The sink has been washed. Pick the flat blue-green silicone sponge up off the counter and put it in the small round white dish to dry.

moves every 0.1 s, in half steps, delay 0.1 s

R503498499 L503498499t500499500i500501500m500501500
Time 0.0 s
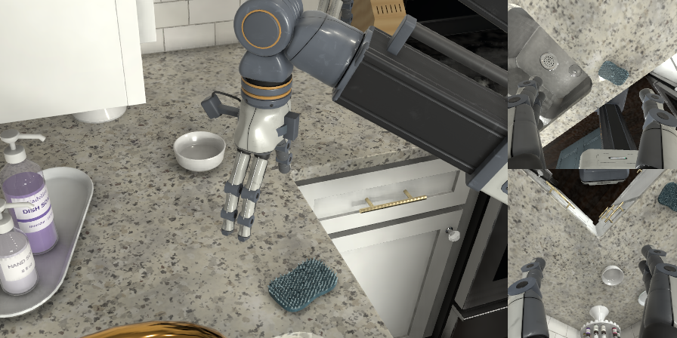C537 R538608493500600500457500410126t500425646i512574647m488574647e560558483 L506622397500600500543500590126t500575645i512426647m488426647e529570390

L507504503500496500500t500491500i500509500m500509500
L515514510500488500500t500488500i500512500m500512500
L526528517500478500500t500489500i500511500m500511500
L532540522500470500500t500492500i500511500m500511500
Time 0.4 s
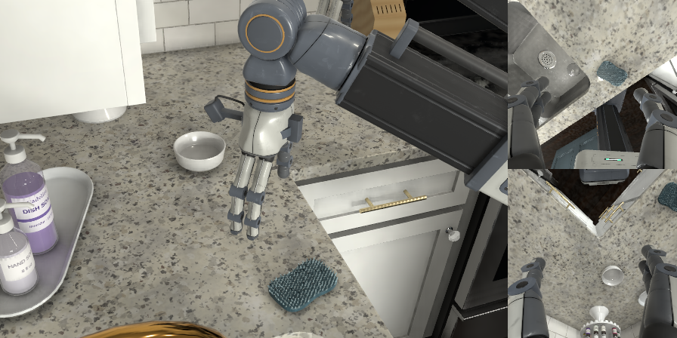C537 R538608492500600500457500410126t500425646i512574647m488574647e560558483 L508625398500600500538500592112t500565646i512436647m488436647e530572391

L534546522500466500500t500493500i500511500m500511500
L533548524500464500500t500494500i500510500m500510500
L532548522500464500500t500494500i500504500m500504500
L528550520502464501500t500494500i500503500m500503500
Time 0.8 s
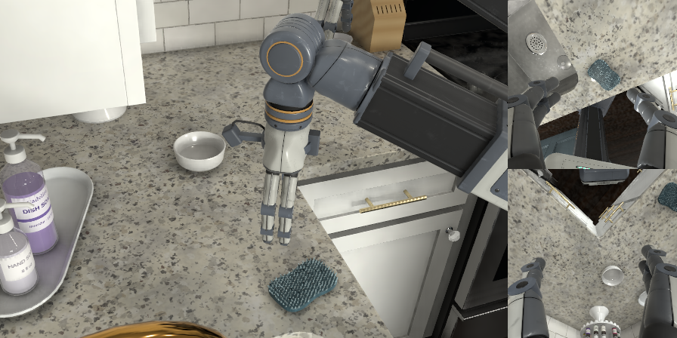C537 R538608492500600500457500410126t500425646i512574647m488574647e560558483 L514635403500600499514501599091t500557646i512448647m488448647e537580395

L526550517502464501500t500498500i500505500m500505500
L524552516500466500500t500501500i500501500m500501500
L522552515500466500500t500499500i500502500m500502500
L520554515500464500500t500488500i500508500m500508500
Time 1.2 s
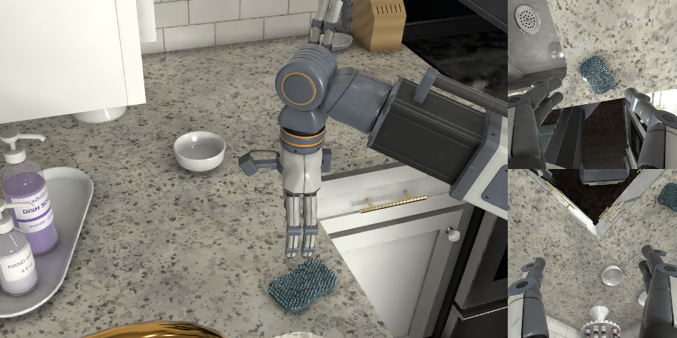C537 R538608492500600500457500410126t500425646i512574647m488574647e560558483 L519646407500600500489500599086t500554646i512451647m488451647e542589397

L517554511500464500500t500497500i500499500m500499500
L516556509500464500500
L514556508502466501500
L510558506502466501500t500502499
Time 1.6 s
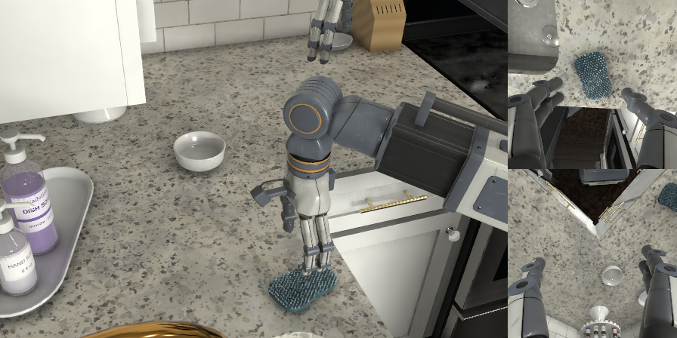C537 R538608492500600500457500410126t500425646i512574647m488574647e560558483 L523659409500600500463500593081t500550646i512451647m488451647e545599399

L509556504500466500500
L507552503500468500500
L506544502499474502500
L502534501499480502500
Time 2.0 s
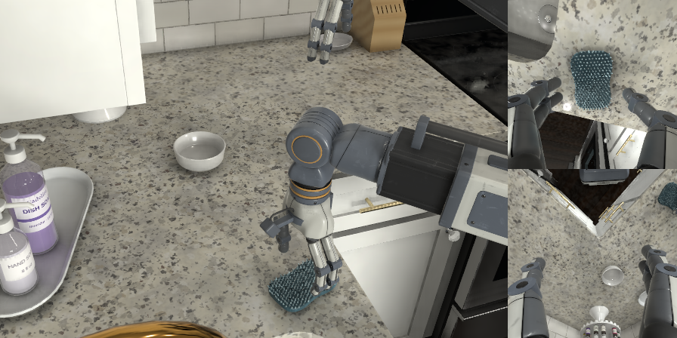C537 R538608492500600500457500410126t500425646i512574647m488574647e560558483 L524671410500600500442500582083t500551645i512450647m488450647e547609400

L503520499500486500500
hold
hold
hold
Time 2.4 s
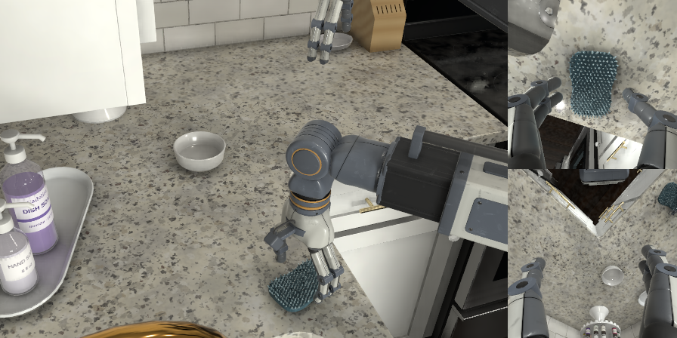C537 R538608492500600500457500410126t500425646i512574647m488574647e560558483 L524675410500600500436500577083t500551645i512450647m488450647e547613400

hold
hold
L503496499
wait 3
L503498499
L506500500
L508502501500502500500
L508504501
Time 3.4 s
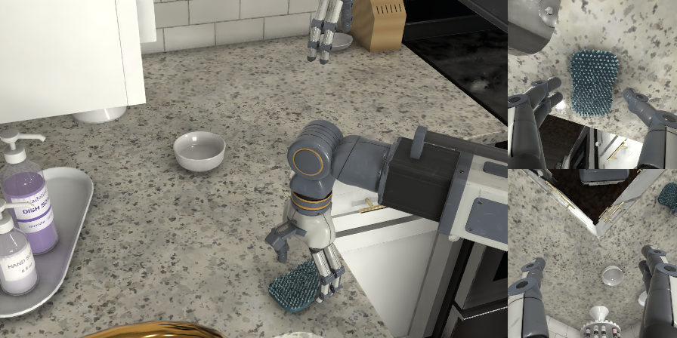C537 R538608492500600500457500410126t500425646i512574647m488574647e560558483 L525675410500600500436500577083t500551645i512450647m488450647e548613400

L506506500
L504508500
L503508499
L501508498
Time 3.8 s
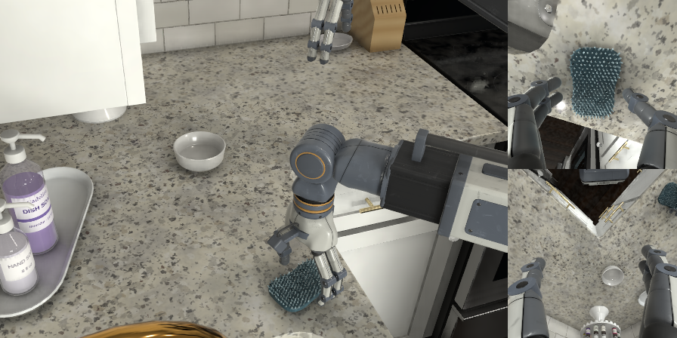C537 R538608492500600500457500410126t500425646i512574647m488574647e560558483 L526677411500600500437500577083t500551645i512450647m488450647e549614400

L501510498
L503510499
L502510501
L502510501
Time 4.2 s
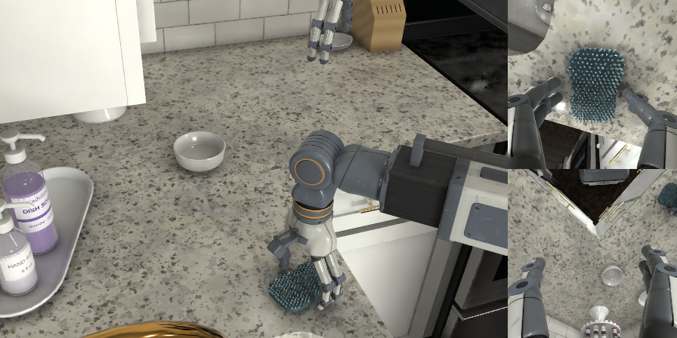C537 R538608492500600500457500410126t500425646i512574647m488574647e560558483 L526679410500600500437500577083t500551645i512450647m488450647e549616400

L502510501
L503498499
hold
hold
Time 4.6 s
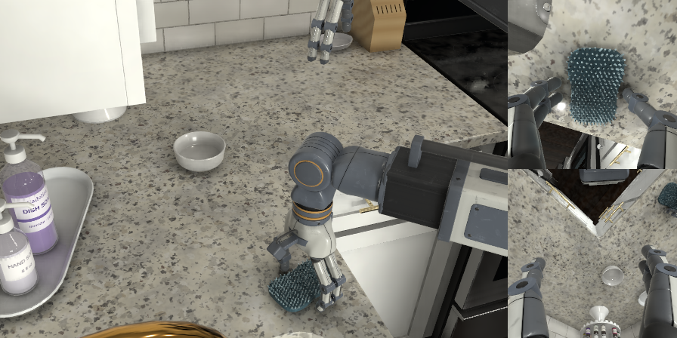C537 R538608492500600500457500410126t500425646i512574647m488574647e560558483 L526680411501600499437501578084t500551645i512450647m488450647e548617400

hold
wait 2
Lt500495500i500503500m500503500
L501502498t500487500i500511500m500511500
Li500512500m500511500
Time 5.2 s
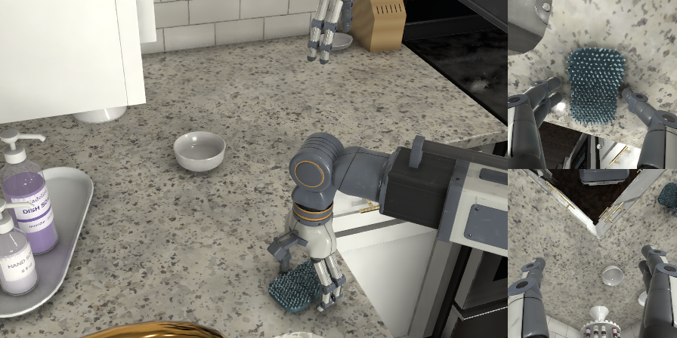C537 R538608492500600500457500410126t500425646i512574647m488574647e560558483 L526680411500600500437501577080t500548645i512451647m488451647e549617400

Li500512500m500512500
Li500505500m500505500
Lt500498500i500505500m500505500
Li500505500m500505500
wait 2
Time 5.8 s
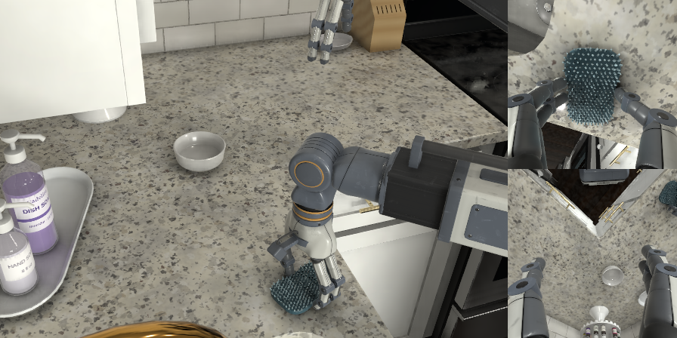C537 R538608492500600500457500410126t500425646i512574647m488574647e560558483 L526680410501600499437501577063t500539645i512459647m488459647e548617400

hold
Li500505500m500505500
L499500502i500501500
L499490502t500497500i500503500m500503500
L499478502503502503500t500493499i500505499m500505499
L500468506505510504500t500490498i500507499m500507499
L496464509509518506500t500490498i500507499m500508499
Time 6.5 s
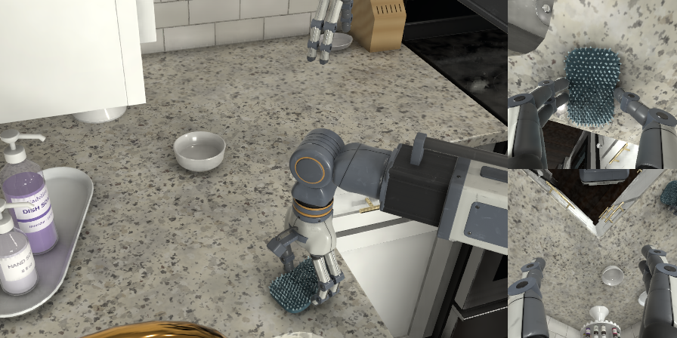C537 R538608493500600500457500410126t500425646i512574647m488574647e560558483 L525677411499600500438499578060t500537645i512461646m488460647e549616400

L491462518511526509500t500490499
L485460526513532512500i500506500m500509499
L481458536513534512500
L479460541513532512500
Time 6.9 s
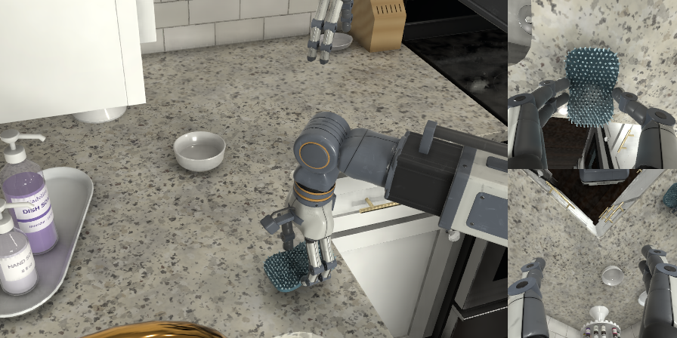C537 R538608492500600500457500410126t500425646i512574647m488574647e560558483 L523670416494599509455489589057t500535645i512462646m488460647e550610399

L475462546512532513500t500493499m500507500
L473466551511532515500t500494500i500504500
L470468557511532515500t500495500i500503500m500506500
L467470560509532515500t500496499m500505499
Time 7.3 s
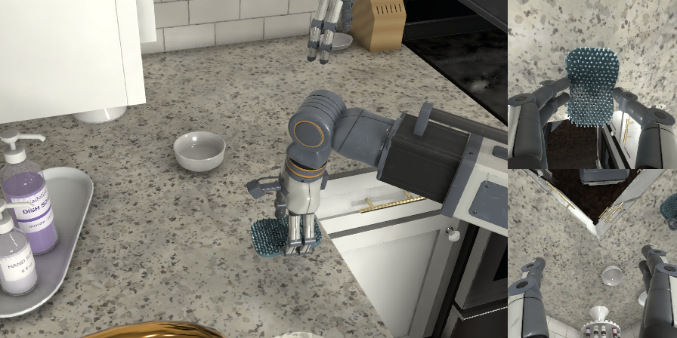C537 R538608492500600500457500410126t500425646i512574647m488574647e560558483 L517663426488597519478479595057t500536646i512462647m488460647e547605402

L465472564508532516500
L462474567510532517500i500503500
L461476568510532519500t500494499m500506499
L461478570510532519500t500493499i500504499m500507499
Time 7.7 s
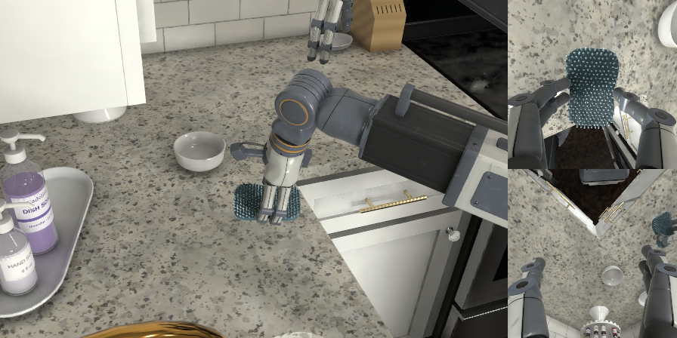C537 R538608492500600500457500410126t500425646i512574647m488574647e560558483 L509658440483594528503472596058t500536645i512463647m488460647e543602409

L462482573509530521500t500493499
L459484574509530521500m500507500
L459484574506530522500t500495500i500500501m500506500
L459486574506528522500t500497500i500499501
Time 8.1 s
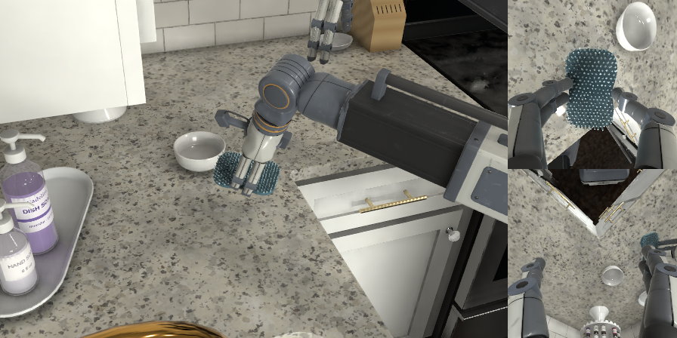C537 R538608493500600500457500410126t500425646i512574647m488574647e560558483 L500654456477590538529469591055t500535645i512466646m488459647e537602418

L459490574505528524500m500506500
L460492572505528524500t500498500i500499500
L461494570505528524500i500498500m500505500
L461494568507528526500
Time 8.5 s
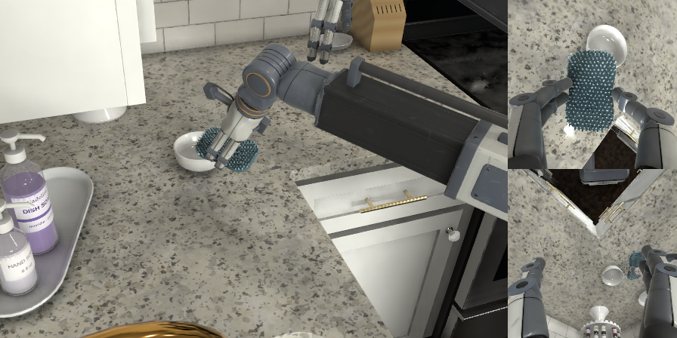C537 R538608493500600500457500410126t500425646i512574647m488574647e560558483 L491653472472584546552473581057t500536646i512465647m488459647e530603428

L462496567507526526500t500498500
L465498564504526528500
L469502561502526527500t500502500
L470504557504524528500
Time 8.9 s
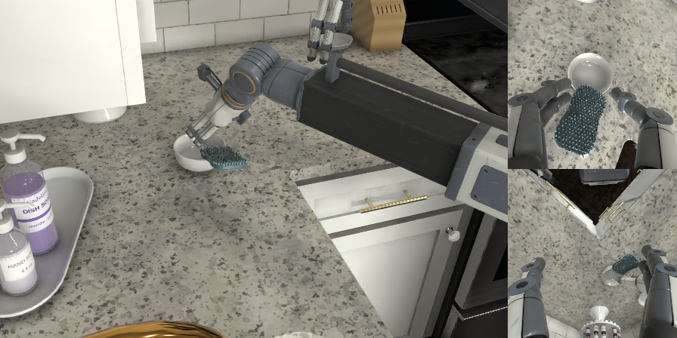C537 R538608493500600500457500410126t500425646i512574647m488574647e560558483 L483653486467577554571482568054t500534646i512464647m488463647e524606437

L477502540504518523500
L491500518
hold
hold
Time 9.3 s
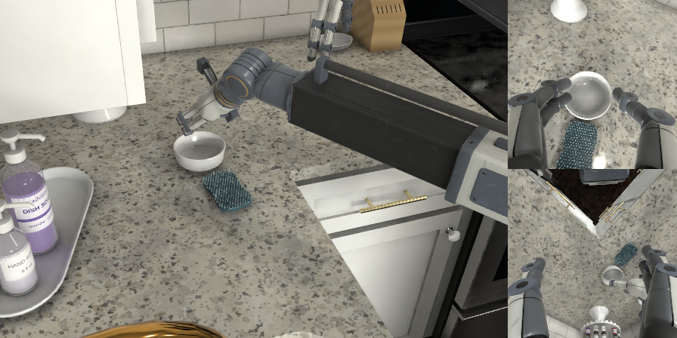C537 R538608493500600500457500410126t500425646i512574647m488574647e560558483 L479654494463572559579491560056t500536646i512464647m488464647e521610442

L501496498500500500500
hold
L506500490496502498500t500509500i500492500m500492500
L518506473489504495500t500515500i500486500m500486500
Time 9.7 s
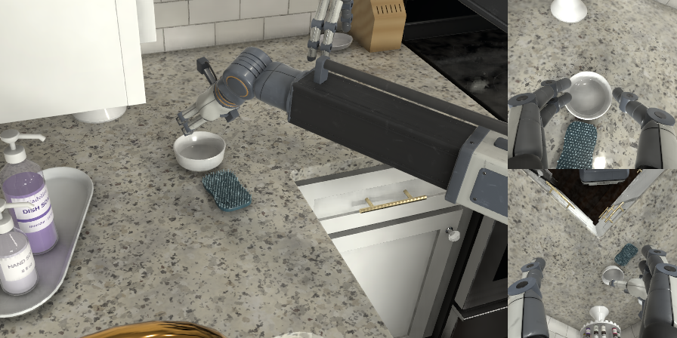C537 R538608493500600500457500410126t500425646i512574647m488574647e560558483 L479654494464572559579491560056t500537646i512463647m488463647e521610442

L527514455481506494500
L534524443473508491500
L535530441470510488500
L531534446469510487500
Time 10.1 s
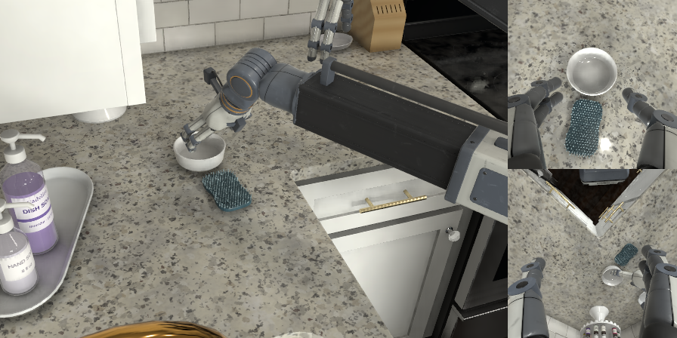C537 R538608492500600500457500410126t500425646i512574647m488574647e560558483 L484658484470582549582496557083t500551646i512451647m488450647e523609439

L525538454469512487500
L521542463469512485500
L517542474469512485500
L511542483471512486500
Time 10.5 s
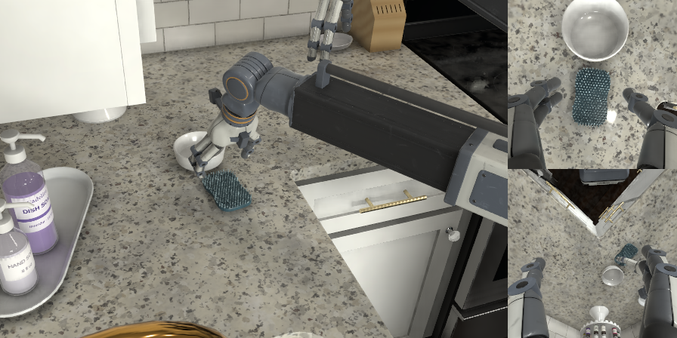C537 R538608493500600500457500410126t500425646i512574647m488574647e560558483 L489667474482593532586499551084t500551646i512450647m488450647e522610439

L506536490475510488500
L504530495482508491500
L503518499490506494500
L503506499494502498500
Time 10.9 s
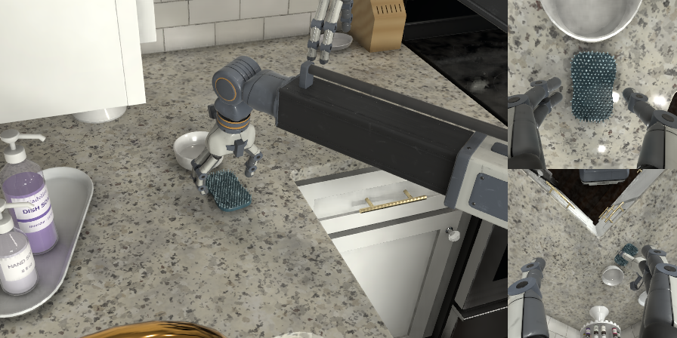C537 R538608493500600500457500410126t500425646i512574647m488574647e560558483 L491675472491598518589500545084t500551646i512450647m488450647e517614446

hold
hold
hold
L503500499
L503504497499496497500
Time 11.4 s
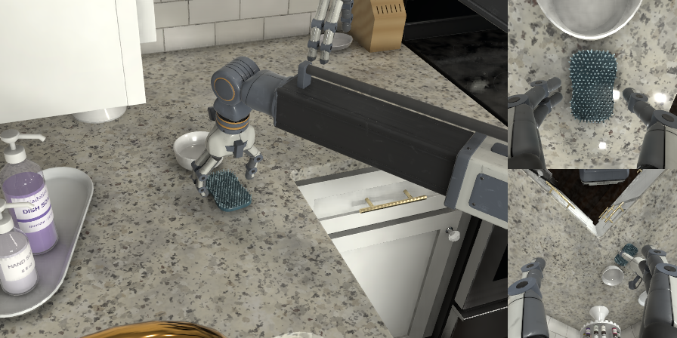C537 R538608493500600500457500410126t500425646i512574647m488574647e560558483 L491676472492598516590500544084t500551646i512450647m488450647e516615447

L504506495499494497500
L502508496
L501508498
L502508501
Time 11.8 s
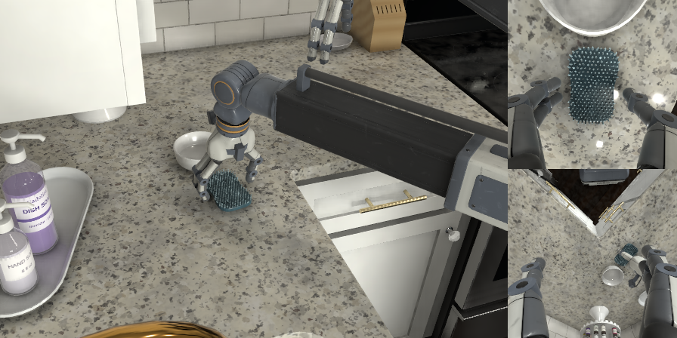C537 R538608493500600500457500410126t500425646i512574647m488574647e560558483 L491678472493599515588499547084t500551646i512450647m488450647e516616447

L503508499
L503510499
L501510498
L503496499
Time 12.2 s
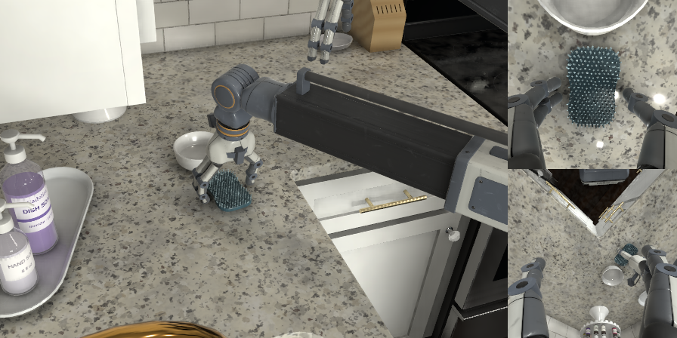C537 R538608492500600500457500410126t500425646i512574647m488574647e560558483 L491679472492599515588500547084t500551646i512450647m488450647e516618447

hold
hold
L501498498
hold
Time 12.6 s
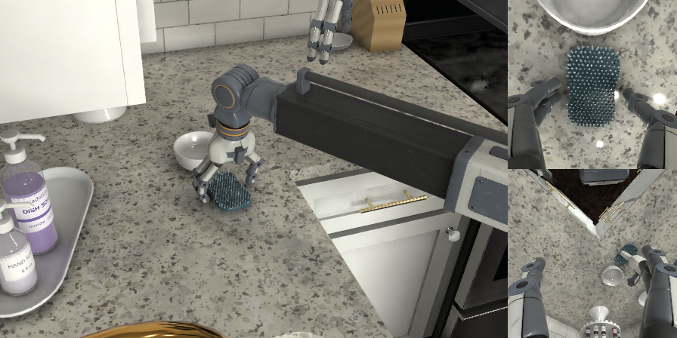C537 R538608493500600500457500410126t500425646i512574647m488574647e560558483 L491679472492599515588500547084t500551646i512450647m488450647e516618447

hold
Lt500494500i500504500m500504500
Lt500487500i500512500m500511500
Lm500511500
Lt500502500i500499500m500500499
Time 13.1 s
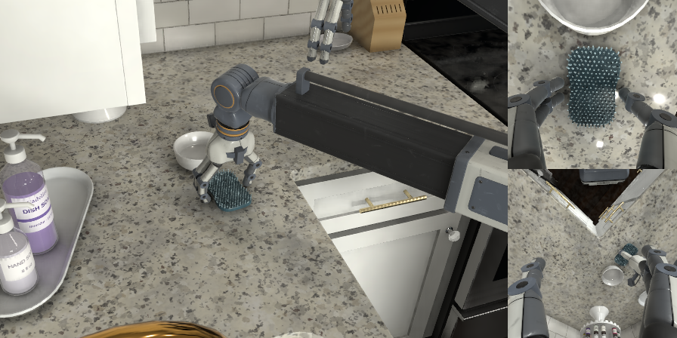C537 R538608493500600500457500410126t500425646i512574647m488574647e560558483 L491679472492599515588500547070t500543646i512457647m488455647e516618447

Lt500502500i500501500m500501500
Lt500494499i500507500m500507500
Lt500489498i500511499m500510499
Li500508499m500509499
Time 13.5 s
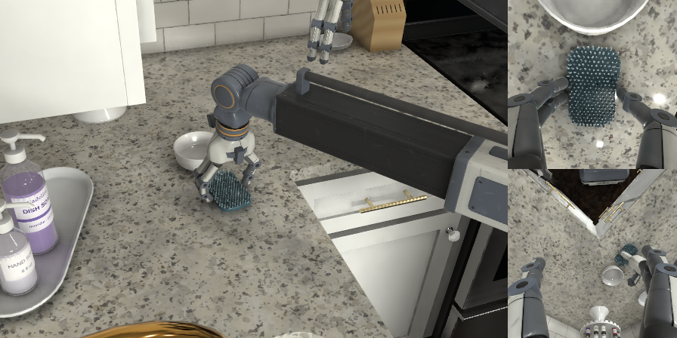C537 R538608493500600500457500410126t500425646i512574647m488574647e560558483 L491679472492599515588500547062t500540646i512462647m488459647e516618447

Lt500492499i500507499m500509499
Lt500494500i500505500m500507500
Lt500496500i500504500m500505500
Lt500497500i500503500m500504500
Lt500497500
Lt500498500i500502500m500503500
L503498497
L507496488t500498500
L514494476i500501500m500502500
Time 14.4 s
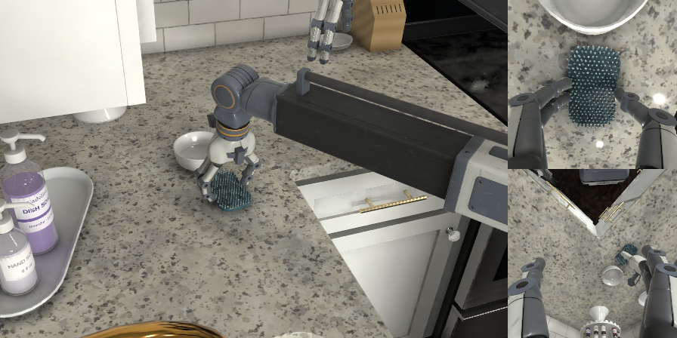C537 R538608493500600500457500410126t500425646i512574647m488574647e560558483 L491679472492599515588500547058t500538646i512465647m488462647e516618447

L523494460t500498500
L526496452
L524498458t500499500
L517498470
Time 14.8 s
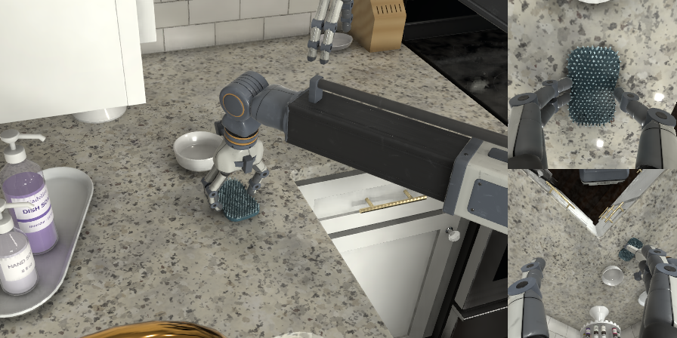C537 R538608492500600500457500410126t500425646i512574647m488574647e560558483 L495679463492598515588500547057t500538646i512465647m488462647e520617440

L509498484
hold
hold
hold
L502498501493500497500i500499500m500501500
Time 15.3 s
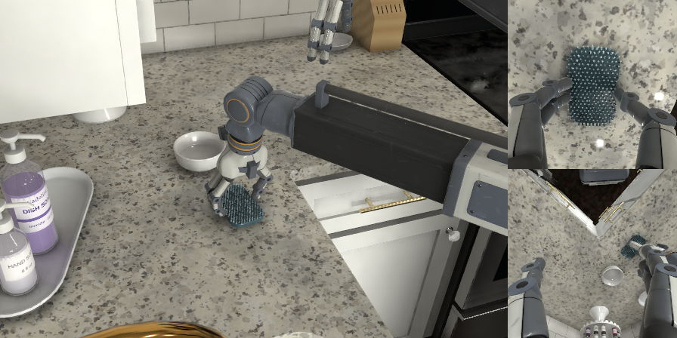C537 R538608493500600500457500410126t500425646i512574647m488574647e560558483 L497679461492599515588499547057t500538646i512465647m488462647e522617437

L501496503485500494500t500503500i500496500m500498500
L500496504480500490500t500506500i500492500m500495500
L499498502480498490500t500507500i500492500m500494500
L499500502485498494500i500494500
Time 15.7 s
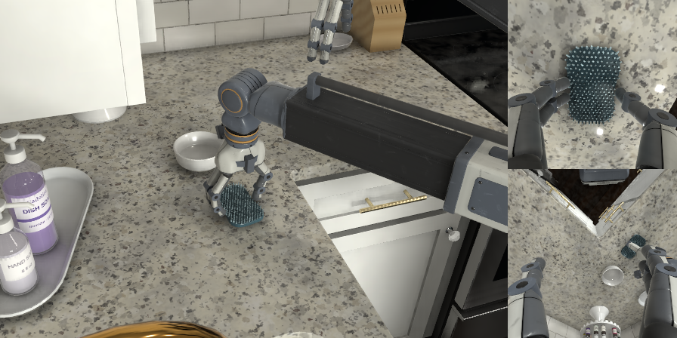C537 R538608493500600500457500410126t500425646i512574647m488574647e560558483 L497679461498600505588500547065t500542646i512460647m488459647e520617442

L500502500493500497500
L503504499
hold
L502500501
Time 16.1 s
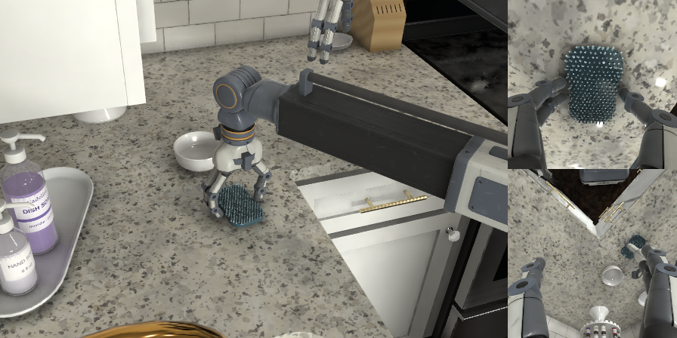C537 R538608492500600500457500410126t500425646i512574647m488574647e560558483 L497680461500600500588500547072t500545646i512456647m488456647e517617446

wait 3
L503502499500500500500t500496500i500505500m500505500
L503502499499500502500
Lt500496500
Lt500495500i500505500m500505500
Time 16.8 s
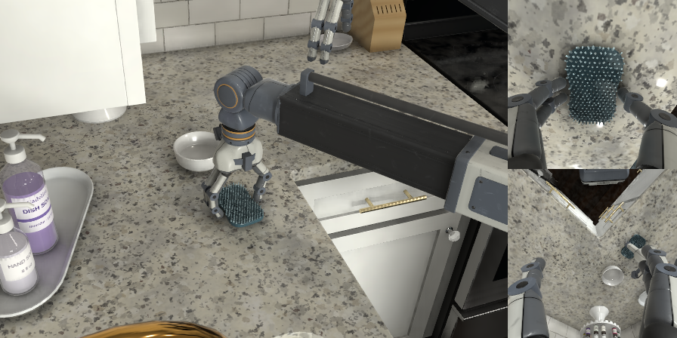C537 R538608493500600500457500410126t500425646i512574647m488574647e560558483 L497680461499600499588501547068t500543646i512458647m488458647e518618446

Lt500495500i500504500m500504500
L501502498
Lt500499500i500501500m500501500
Lt500495499i500504499m500504499
Lt500491499i500506499m500506499
Lt500490499i500507499m500507499
Lt500490499i500507500m500507500
Lt500490499
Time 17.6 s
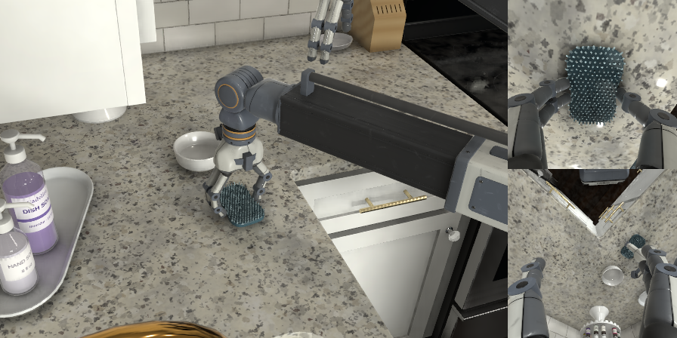C537 R538608493500600500457500410126t500425646i512574647m488574647e560558483 L497680461499600499588501547060t500540645i512463646m488463646e518618446

L501500498500500500500t500490499i500507500m500507500
L501498498t500490499i500507499m500507499
Li500508499m500508499
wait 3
Li500507499m500507499
L503488499
L502476501502500501500t500491499
L498456506509500504500
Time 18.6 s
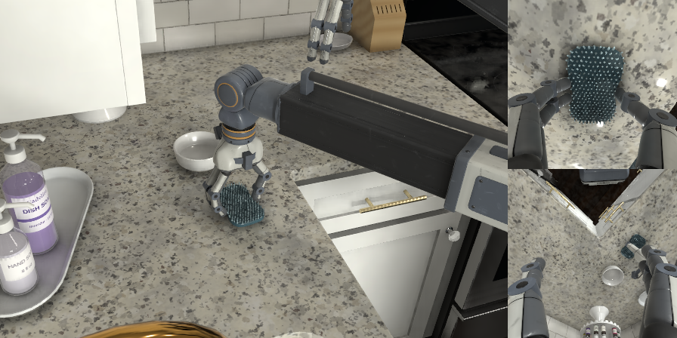C537 R538608493500600500457500410126t500425646i512574647m488574647e560558483 L497679461499600499588501547058t500539646i512463646m488464646e518617446

L493438512518500509500m500506499
L486426524526500515500
L480424537530500517500i500506499
L474430548532500517500t500492499
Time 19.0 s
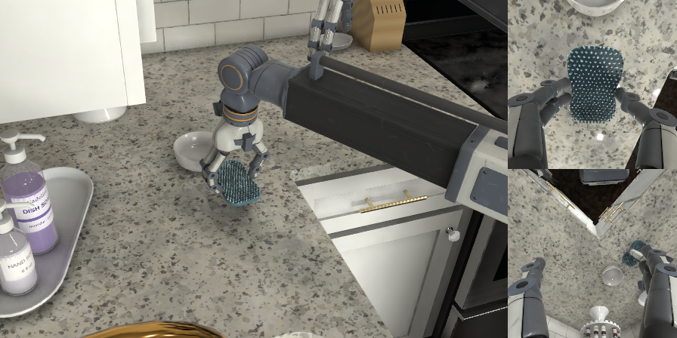C537 R538608492500600500457500410126t500425646i512574647m488574647e560558483 L494667466492599513588501547058t500539646i512463646m488464646e520608443

L468440556532500517500
L464452561534500518500
L462462567534500518500
L462474567534500518500
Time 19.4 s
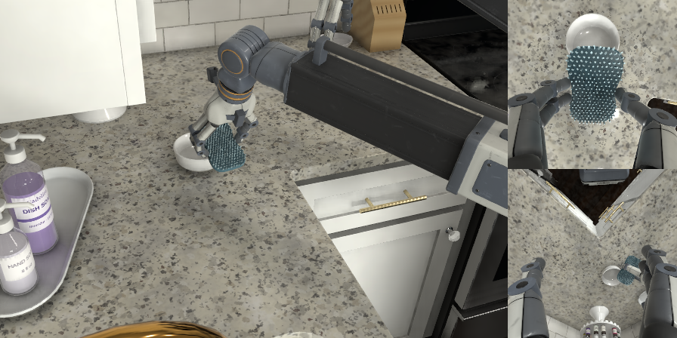C537 R538608493500600500457500410126t500425646i512574647m488574647e560558483 L487655478480591536588501547058t500539646i512464646m488464646e520601442

L462484567534500518500
L464494561534500518500
L469504554532500517500
L476510542528500516500
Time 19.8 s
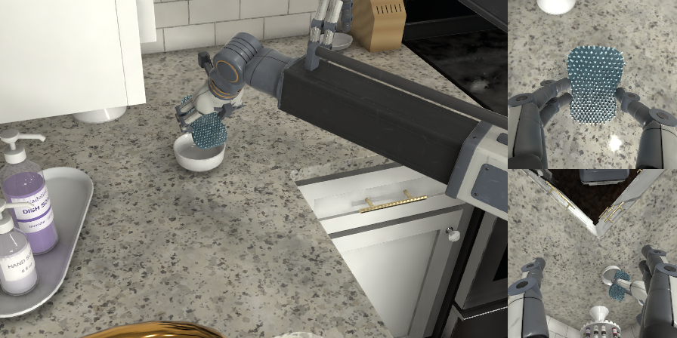C537 R538608493500600500457500410126t500425646i512574647m488574647e560558483 L478653493470578555588500547058t500539646i512464646m488464646e518605444

L486512529523500512500
L495520511
L503524497506500502500
L506528491
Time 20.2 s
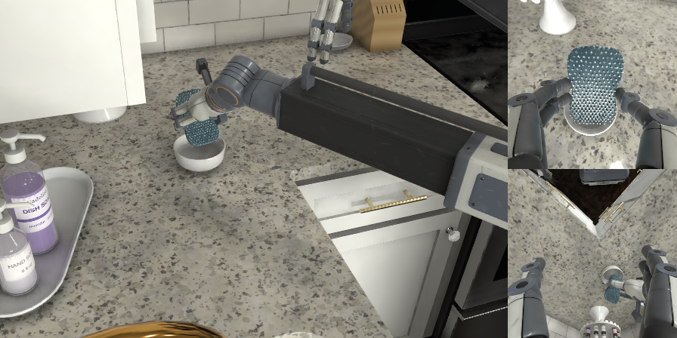C537 R538608493500600500457500410126t500425646i512574647m488574647e560558483 L475657498465568565588500547058t500539646i512464646m488464646e517613444

L505530493
L503532497
L503530499
L501522498
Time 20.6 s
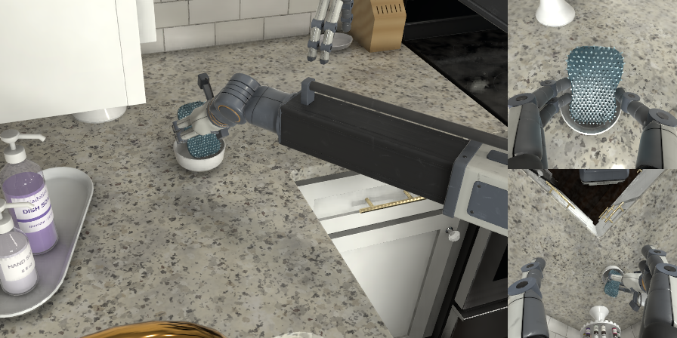C537 R538608493500600500457500410126t500425646i512574647m488574647e560558483 L476664497465568565588500547058t500539646i512464646m488464646e518620442

L501514498
hold
L503500499
hold
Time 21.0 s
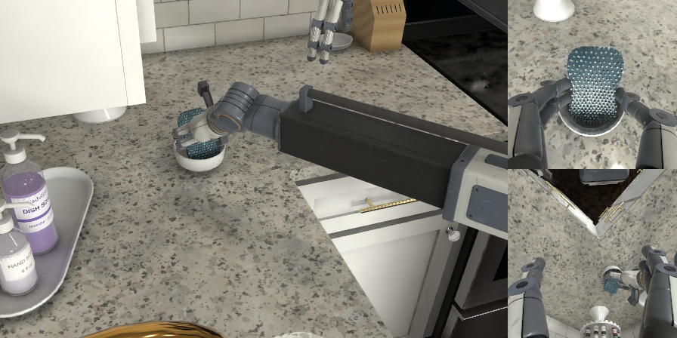C537 R538608493500600500457500410126t500425646i512574647m488574647e560558483 L476667497465568565588500547058t500539646i512464646m488464646e518623442

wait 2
L501492498t500495500i500503500m500503500
L504480495t500501500i500497500m500497500
L506464490t500506500i500492500m500492500
L514438476t500507500i500492500m500492500
